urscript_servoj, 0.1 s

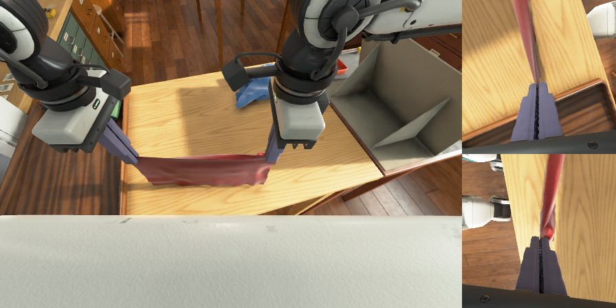R joints 110 31 -97 123 -72 83 0, 322 -86 183, -3 0 -100, 100 -1 -3, 2. L joints 116 59 -108 132 -76 85 -21, 324 221 169, -3 0 -100, -100 1 3, 2. Torso joints 355. Base. Head 0 60. Camera 137 0 507, 50 0 -87, 0 -100 0
servoj([1.9140, 0.5468, -1.6980, 2.1459, -1.2616, 1.4569, -0.0001]) # right
rq_move(251) # right
servoj([2.0188, 1.0274, -1.8805, 2.2958, -1.3181, 1.4883, -0.3590]) # left
rq_move(251) # left
set_torso([0.355])
set_base([0.000, 0.000, 0.0000])
set_head([0.0014, 1.0460])

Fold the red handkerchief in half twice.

servoj([1.8788, 0.5352, -1.7238, 2.0847, -1.2905, 1.4583, -0.0523]) # right
rq_move(255) # right
servoj([1.9748, 0.9925, -1.8954, 2.2205, -1.3400, 1.4760, -0.4023]) # left
rq_move(255) # left
set_base([0.000, 0.000, -0.0002])
